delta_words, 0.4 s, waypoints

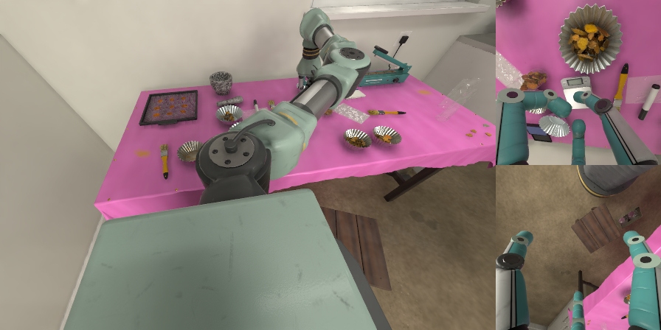R 489 275 10, 0 100 0, -17 0 99, 142, tips 0 -82 147, 71 41 147, -71 41 147. L 255 390 705, 15 99 5, -81 15 -56, 10, tips 0 0 146, 16 -9 108, -17 -9 109. Camera 532, 0 79 61, 100 0 0

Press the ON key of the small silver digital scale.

R right 0 L left 5 down 45 away 20 tipaway 1 cw 5 tipright 1 open 1t500500500i500500500m500500500
